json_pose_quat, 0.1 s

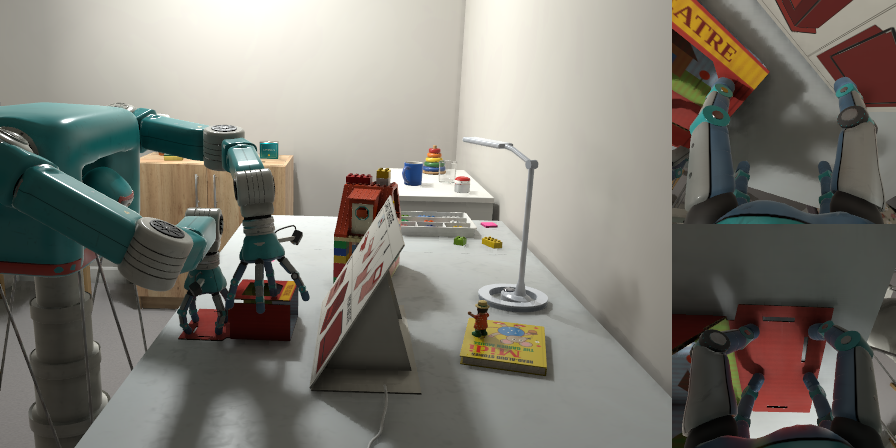R 332 -49 15, 0 0 -100, -72 69 0, 72, tips 0 -43 123, 43 0 123, 0 42 123, -43 0 123. L 474 -147 110, 13 -15 -98, 99 -1 13, 126, tips 0 73 123, 72 0 123, 0 -73 123, -73 0 123. Base. Camera 645 -1297 538, -4 97 -23, 100 4 2
{"right": {"position": [0.332, -0.049, 0.015], "rotation": [0.000, 0.392, -0.920, -0.001], "gripper": 0.072, "thumb": [0.000, -0.043, 0.123], "index": [0.043, 0.000, 0.123], "middle": [0.000, 0.042, 0.123], "ring": [-0.043, 0.000, 0.123]}, "left": {"position": [0.474, -0.147, 0.110], "rotation": [0.099, 0.709, 0.698, -0.004], "gripper": 0.126, "thumb": [0.000, 0.073, 0.123], "index": [0.072, 0.000, 0.123], "middle": [0.000, -0.073, 0.123], "ring": [-0.073, 0.000, 0.123]}, "base": [0.000, 0.000, 0.000]}

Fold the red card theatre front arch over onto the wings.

{"right": {"position": [0.332, -0.051, 0.007], "rotation": [-0.002, 0.391, -0.920, 0.000], "index": [0.035, 0.000, 0.123], "ring": [-0.039, 0.000, 0.124]}, "left": {"position": [0.475, -0.148, 0.107], "rotation": [0.097, 0.709, 0.698, -0.003], "thumb": [0.000, 0.073, 0.124], "middle": [0.000, -0.073, 0.124]}}
